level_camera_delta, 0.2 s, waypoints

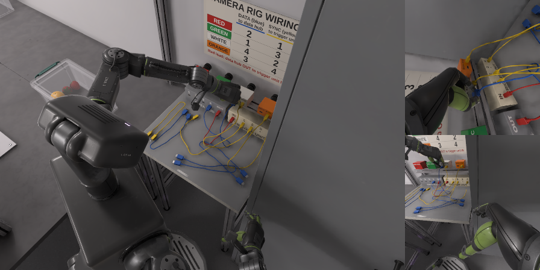R 100 949 312, -44 78 45, 71 0 70, 96, tips 15 -12 123, 21 106 124, 4 106 125, -13 107 122, -28 104 102. L 123 906 821, 31 83 46, -88 7 47, 3, tips 15 -33 124, 17 -58 125, 7 -45 63, -10 -43 56, -22 -41 51. Base. Camera 1085, -1 81 58, 100 1 0

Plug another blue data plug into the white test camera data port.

R500500500500500500500 L503500511499504501497t505469486i505529485m500500500r500500500l500500500 B500500500
